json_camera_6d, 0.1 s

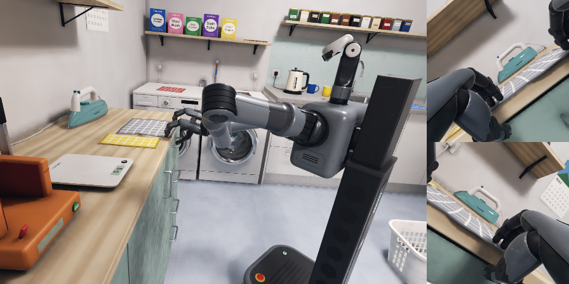R -173 -86 1243, -73 61 31, -67 -71 -20, 39, tips 17 19 124, 26 75 125, 6 75 124, -15 75 121. L -172 -21 1077, -72 62 31, 68 70 20, 41, tips 16 -19 123, 26 -76 125, 6 -76 124, -15 -75 121. Camera 1282, 9 -93 -36
{"right": {"position": [-0.173, -0.086, 1.243], "rotation": [-0.102, 0.352, -0.930, -0.675, -0.712, -0.195], "gripper": 0.039, "thumb": [0.017, 0.019, 0.124], "index": [0.026, 0.075, 0.125], "middle": [0.006, 0.075, 0.124], "ring": [-0.015, 0.075, 0.121]}, "left": {"position": [-0.172, -0.021, 1.077], "rotation": [0.091, -0.355, 0.931, 0.683, 0.702, 0.201], "gripper": 0.041, "thumb": [0.016, -0.019, 0.123], "index": [0.026, -0.076, 0.125], "middle": [0.006, -0.076, 0.124], "ring": [-0.015, -0.075, 0.121]}}

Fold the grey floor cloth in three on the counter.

{"right": {"position": [-0.173, -0.083, 1.244], "rotation": [-0.102, 0.352, -0.931, -0.676, -0.711, -0.195], "gripper": 0.039, "thumb": [0.017, 0.019, 0.124], "index": [0.026, 0.076, 0.125], "middle": [0.006, 0.075, 0.125], "ring": [-0.015, 0.075, 0.121]}, "left": {"position": [-0.173, -0.018, 1.078], "rotation": [0.091, -0.352, 0.931, 0.688, 0.698, 0.196], "gripper": 0.039, "thumb": [0.016, -0.019, 0.123], "index": [0.026, -0.074, 0.125], "middle": [0.006, -0.074, 0.124], "ring": [-0.015, -0.075, 0.121]}}
